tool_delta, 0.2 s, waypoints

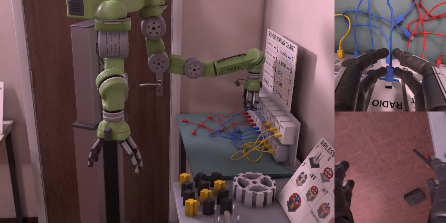R -152 621 1142, 0 100 0, 96 0 -29, 126, tips 18 -74 147, 18 74 147, -18 74 147, -18 -74 147. L 420 757 1997, -5 100 -5, -15 4 99, 4, tips 18 10 146, 18 -10 146, -18 -13 147, -18 13 147. Base. Camera 918, 0 37 93, 100 -1 0

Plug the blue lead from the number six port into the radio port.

R500500500500500500500 L497499500500500500501t500500500i500500500m500536479r500465480 B500500500
